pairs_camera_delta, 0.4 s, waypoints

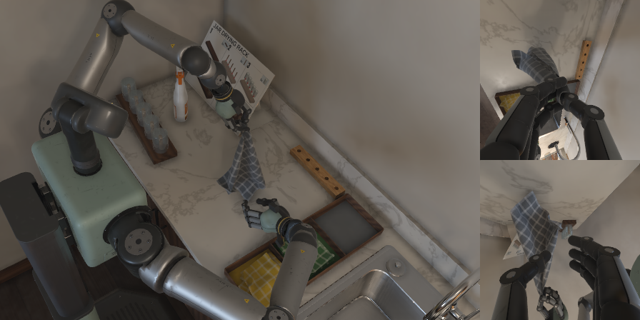R 45 144 1477, -55 -30 78, -81 43 -41, 28, tips 0 -24 145, 23 22 147, 0 22 146, -23 22 147. L 7 -112 1471, 35 53 77, 77 -64 9, 0, tips 0 5 146, 23 1 146, 0 -11 149, -23 1 146. Base. Camera 2320, 8 -64 -76

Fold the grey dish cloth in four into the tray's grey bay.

R: position x=-4 y=-7 z=+0 rotation rx=+5.5 ry=-4.4 rz=+3.8 grip=+1 thumb thumb_x=+0 thumb_y=-1 thumb_z=+0 index index_x=+0 index_y=+0 index_z=+0 middle middle_x=+0 middle_y=+0 middle_z=+0 ring ring_x=+0 ring_y=+0 ring_z=+0 | L: position x=-17 y=-35 z=-47 rotation rx=+2.8 ry=+2.6 rz=-1.6 thumb thumb_x=+0 thumb_y=-6 thumb_z=-3 index index_x=+0 index_y=+1 index_z=+0 middle middle_x=+0 middle_y=+9 middle_z=-3 ring ring_x=+0 ring_y=+0 ring_z=+0 | base forward=+0 left=+0 turn_left=+0.0
